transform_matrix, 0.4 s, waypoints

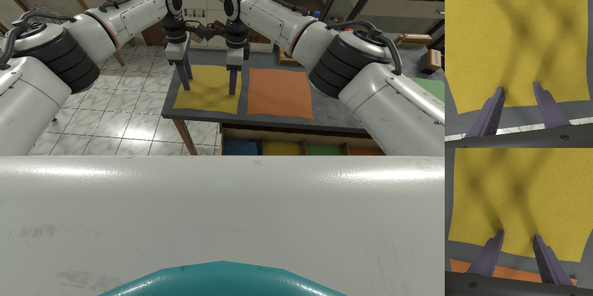R 605 -41 817, 0 0 -100, 100 -8 0, 52. L 628 141 818, 0 0 -100, -100 9 0, 51. Base. Head 0 66. Camera 130 0 1263, 41 0 -91, 0 -100 0
right matrix: 0.083 0.997 -0.001 0.605 0.997 -0.083 0.000 -0.041 0.000 -0.001 -1.000 0.817; gripper: 0.052
left matrix: -0.088 -0.996 -0.002 0.628 -0.996 0.088 0.000 0.141 0.000 0.002 -1.000 0.818; gripper: 0.051
base: 0.000 0.000 0.000
head: 0.001 1.150

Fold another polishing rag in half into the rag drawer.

right matrix: 0.083 0.997 -0.001 0.605 0.997 -0.083 0.000 -0.041 0.000 -0.001 -1.000 0.812
left matrix: -0.081 -0.997 -0.002 0.628 -0.997 0.081 0.000 0.141 0.000 0.002 -1.000 0.813
